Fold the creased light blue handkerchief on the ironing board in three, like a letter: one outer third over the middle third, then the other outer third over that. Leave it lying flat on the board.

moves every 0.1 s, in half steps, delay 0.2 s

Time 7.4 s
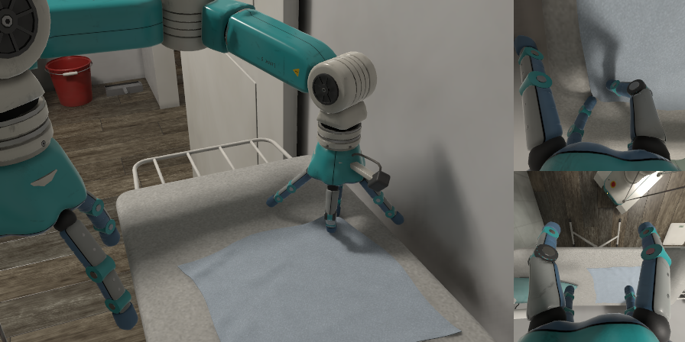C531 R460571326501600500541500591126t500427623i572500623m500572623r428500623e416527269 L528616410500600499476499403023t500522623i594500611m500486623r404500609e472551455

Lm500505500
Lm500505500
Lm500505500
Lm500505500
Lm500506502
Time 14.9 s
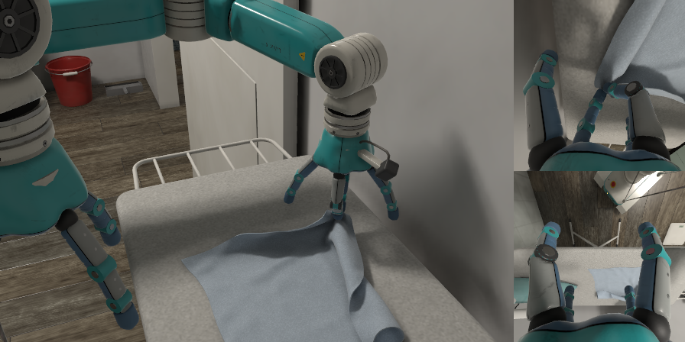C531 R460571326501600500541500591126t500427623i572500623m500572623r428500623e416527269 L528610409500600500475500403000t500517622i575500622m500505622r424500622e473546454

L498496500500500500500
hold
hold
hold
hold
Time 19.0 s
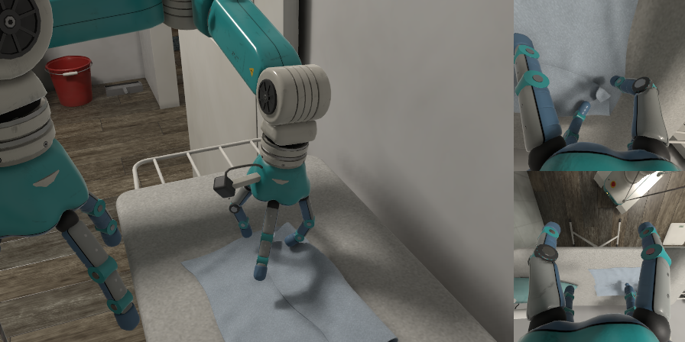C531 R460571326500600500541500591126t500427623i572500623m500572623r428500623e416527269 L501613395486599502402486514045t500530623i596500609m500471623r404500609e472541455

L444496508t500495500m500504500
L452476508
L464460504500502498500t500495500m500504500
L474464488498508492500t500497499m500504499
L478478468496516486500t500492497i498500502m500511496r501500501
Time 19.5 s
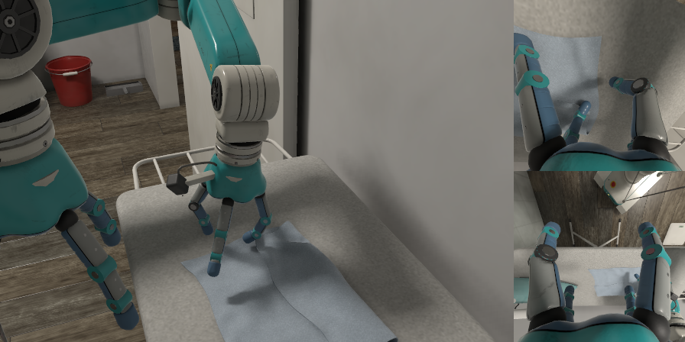C531 R460571326500600500541500591126t500427623i572500623m500572623r428500623e416527269 L487610398487599502402486514039t500526623i596500609m500474623r404500609e468537461

L476490448496520484500t500498499i500500499m500502499r499500499
L474494440496520484500t500501501m500499501
L482496458498512490500
L490496482500504496500t500503501i502500498
Li502500498
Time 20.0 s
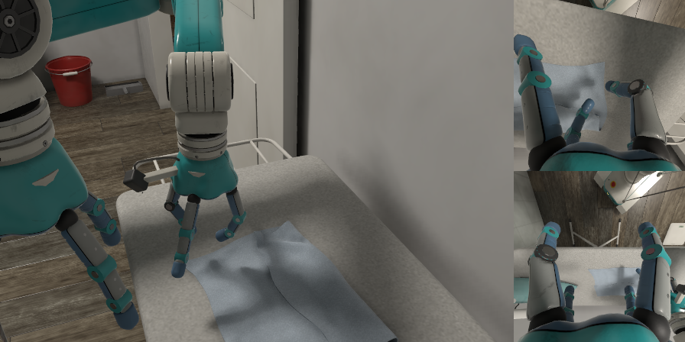C531 R460571325500600500541500591126t500427623i572500623m500572623r428500623e416527269 L481606386500600500404500529032t500523623i593500611m500477622r405500610e471537456

Li502500498
hold
Li502500498
L500502500i504500496
L498526500500494500500e504506494
L496548500500488500500
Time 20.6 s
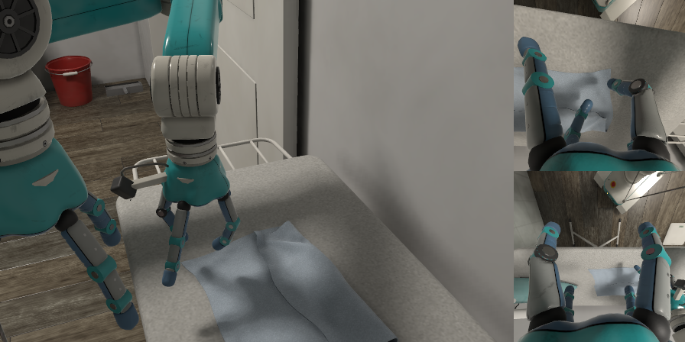C531 R460571326500600500541500591126t500427623i572500623m500572623r428500623e416527269 L481606385500600500404500530034t500524623i592500612m500476623r405500610e471537455

L498548500498490500500
L498538500
L498518500500498498500
Lm500499501
Lt500501501m500503501
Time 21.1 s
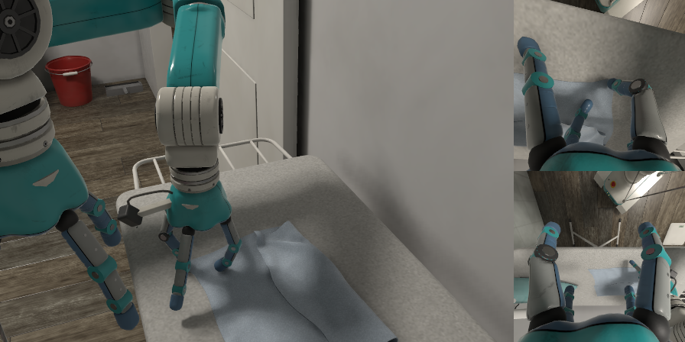C531 R460570326501600500541500591126t500427623i572500623m500572623r428500623e416527269 L481616385500600500403500523034t500524623i592500612m500476622r405500610e473541454

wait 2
Lm500504500
L496508502t500497499m500503499r499500499
Lt500493497i502500498m500510496r501500500
Lt500488495i499500501m500515493r504500503
Li497500503m500515494r506500505
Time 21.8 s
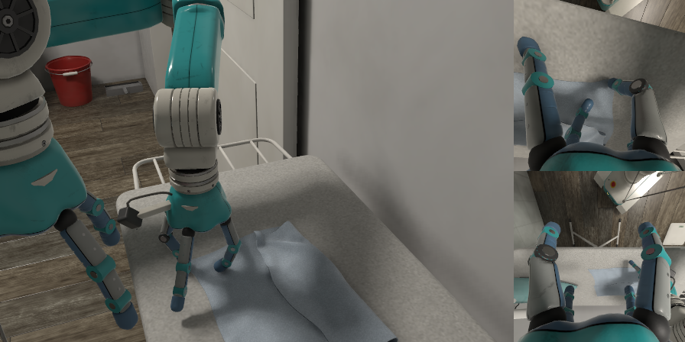C531 R460571326501600500541500591126t500427623i572500623m500572623r428500623e416527269 L481616385501600500403501523032t500524623i592500612m500479623r405500610e473541454

Li496500503r505500504
Lt500496499i496500503r504500503
Lt500497500i496500503m500503499
Li496500503
L500500500t500497500i498500502m500503500r502500501
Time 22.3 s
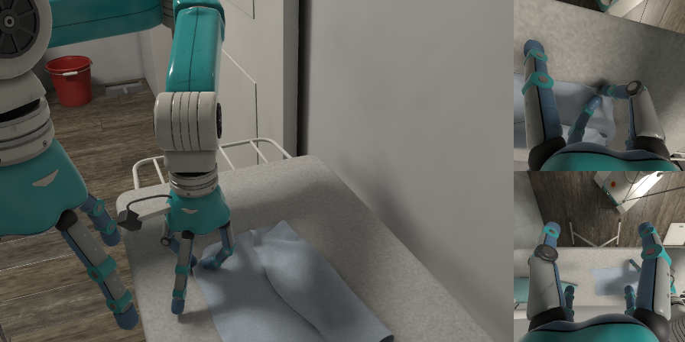C531 R460571326501600500541500591126t500427623i572500623m500572623r428500623e416527269 L481617385500600500403500523005t500512618i587500616m500494616r413500616e473542454

Lt500497500m500503500
Lt500496500m500504499
Lt500496500m500505499r503500501
Lt500496500r504500502
Lt500495499i501500499m500506498r505500503
Lm500507497r505500503
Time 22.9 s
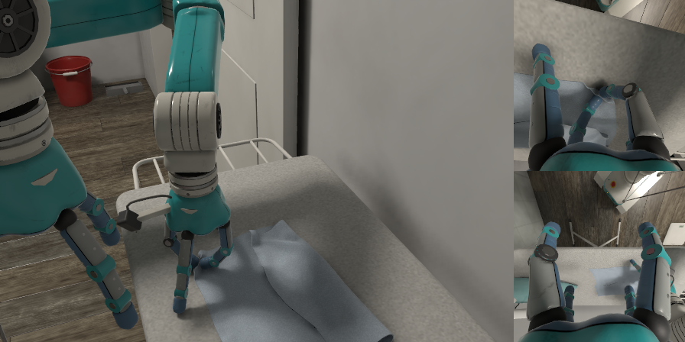C531 R460570326501600500541500591126t500427623i572500623m500572623r428500623e416527269 L481617385500600500403500523000t500509619i583500619m500496618r418500619e473542454

Lt500494498
Lm500508496r502500501
hold
Lt500493497m500510494
L502490500t500487493i505500497m500518487
L506474500500500502500t500487492m500519486
L524460492502498506500t500486491i504500497m500520485r501500500
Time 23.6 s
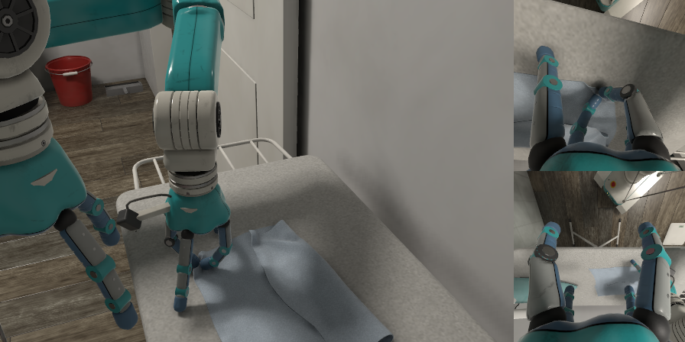C531 R460571326501600500541500591126t500427623i572500623m500572623r428500623e416527269 L481616385500600500403500523000t500508620i581500620m500495619r422500621e473541454

L540454484504496514500
L550460472504494520500
L550468466504488522500i497500501r502500500
L546458468502480520500i495500503
L542444476502474518500i494500503
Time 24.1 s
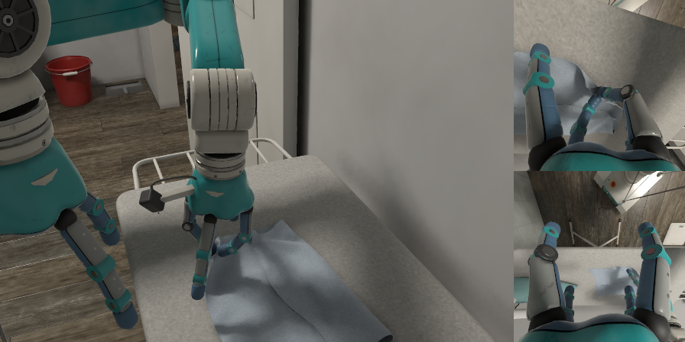C531 R460571326501600500541500591126t500427623i572500623m500572623r428500623e416527269 L490608381489599502403488519000t500508620i584500618m500495619r423500621e476540446

L544454500502464516500i495500503
L548476524500456514500
L554504546498448512500i497500501
L552522558498442508500i499500500
L532538580500438504500
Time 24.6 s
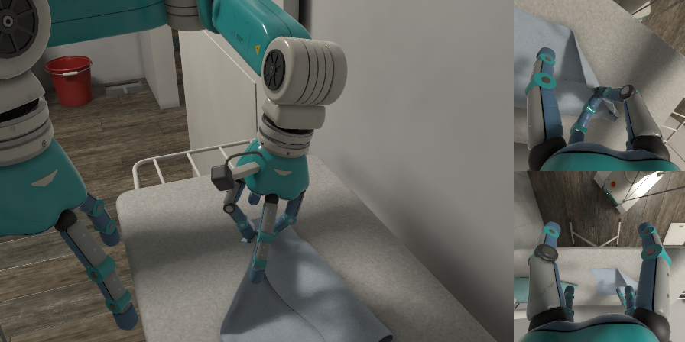C531 R460571326501600500541500591126t500427623i572500623m500572623r428500623e416527269 L502599380473596496405472488000t500508620i578500621m500495619r425500622e477540443

L508546598500436502500i499500500e464500586
L494542574500440500500e466500574
L492532532500446498500e476502546
L494518504500464500500
hold
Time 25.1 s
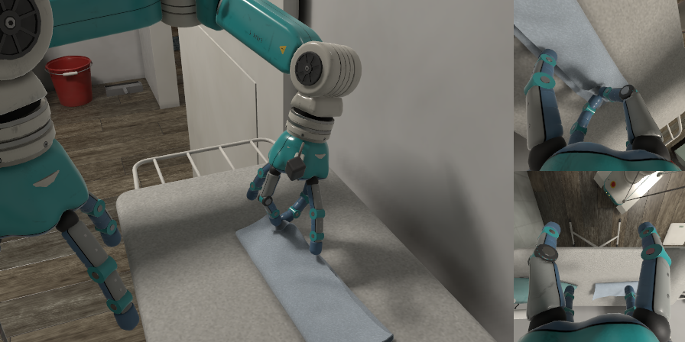C531 R460570326500600500541500591126t500427623i572500623m500572623r428500623e416527269 L508609399476595480427469439000t500508620i575500622m500496619r425500621e470541459

hold
hold
L498498500502500498500
L498498498510492492500t500490493i503500499m500515489r497500499
L496496498520484486500t500503499i510500495m500499498r492500496
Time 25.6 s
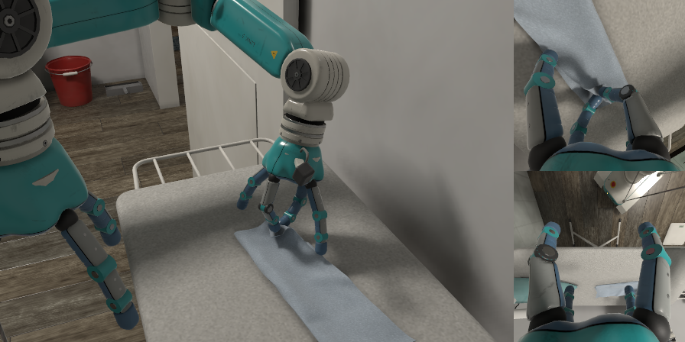C531 R460571326500600500541500591126t500427623i572500623m500572623r428500623e416528269 L507611399479595478434470431000t500508620i575500622m500496619r425500621e469541460

L494496494524482482500t500517502i516500491m500481503r485500492
L492498492526482482500t500521503i515500491m500475504r483500490
L490498490526480482500t500519503i511500492m500475505r486500490
L490500488526480482500t500509501i508500493m500486502
L492502490524480482500i504500496r496500497
